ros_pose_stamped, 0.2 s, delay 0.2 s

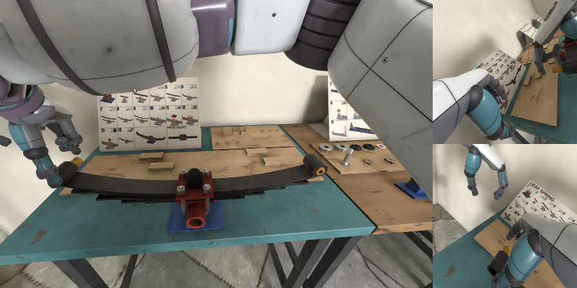R 597 312 161, -1 3 -100, 97 25 0, 65, tips 21 -1 153, 21 116 155, 9 54 93. L 712 493 185, 17 -20 -97, -63 73 -26, 57, tips 21 -19 153, 30 -97 155, 6 -96 155. Base. Head -4 31. Camera 272 -6 388, 85 -6 -52, -7 -100 0
right_pose: {position: {x: 0.5971, y: 0.3120, z: 0.1605}, orientation: {x: -0.611, y: -0.792, z: -0.009, w: 0.010}}
right_gripper: {position: 0.0652}
right_thumb: {thumb_x: 0.0212, thumb_y: -0.0006, thumb_z: 0.1533}
right_index: {index_x: 0.0214, index_y: 0.1157, index_z: 0.1546}
right_middle: {middle_x: 0.0086, middle_y: 0.0543, middle_z: 0.0926}
left_pose: {position: {x: 0.7118, y: 0.4930, z: 0.1853}, orientation: {x: -0.345, y: 0.930, z: -0.123, w: 0.046}}
left_gripper: {position: 0.0570}
left_thumb: {thumb_x: 0.0213, thumb_y: -0.0190, thumb_z: 0.1529}
left_index: {index_x: 0.0299, index_y: -0.0967, index_z: 0.1548}
left_middle: {middle_x: 0.0058, middle_y: -0.0961, middle_z: 0.1547}
base: {forward: 0.0000, left: 0.0000, turn_left: 0.000}
head: {pan: -0.070, tilt: 0.542}

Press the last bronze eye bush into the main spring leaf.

right_pose: {position: {x: 0.5920, y: 0.3116, z: 0.1537}, orientation: {x: -0.704, y: -0.710, z: 0.001, w: 0.002}}
right_thumb: {thumb_x: 0.0211, thumb_y: 0.0001, thumb_z: 0.1533}
right_index: {index_x: 0.0214, index_y: 0.1160, index_z: 0.1546}
right_middle: {middle_x: 0.0086, middle_y: 0.0543, middle_z: 0.0924}
left_pose: {position: {x: 0.7114, y: 0.4934, z: 0.1852}, orientation: {x: -0.345, y: 0.929, z: -0.124, w: 0.046}}
left_gripper: {position: 0.0567}
left_thumb: {thumb_x: 0.0213, thumb_y: -0.0193, thumb_z: 0.1528}
left_index: {index_x: 0.0298, index_y: -0.0966, index_z: 0.1548}
left_middle: {middle_x: 0.0058, middle_y: -0.0960, middle_z: 0.1547}
base: {forward: -0.0001, left: 0.0001, turn_left: 0.000}
